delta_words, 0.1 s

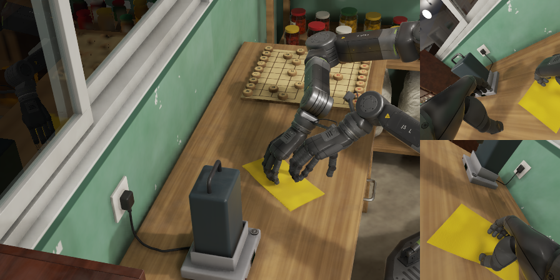R 136 1137 1438, -2 100 -2, -88 -3 -47, 50, tips 17 15 124, 21 80 126, 4 80 125, -12 81 122, -27 83 109. L 185 1004 1278, -20 98 -4, 96 21 17, 79, tips 15 0 124, 21 -94 126, 4 -94 125, -12 -94 122, -27 -93 108. Camera 1153, -4 57 82, 100 7 0

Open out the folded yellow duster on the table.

R right 1 down 2 tipaway 0 open 2t500498500i500500500m500501500r500500500l500501500 L right 0 close 1t500500500i500500500m500500500r500500500l499498499
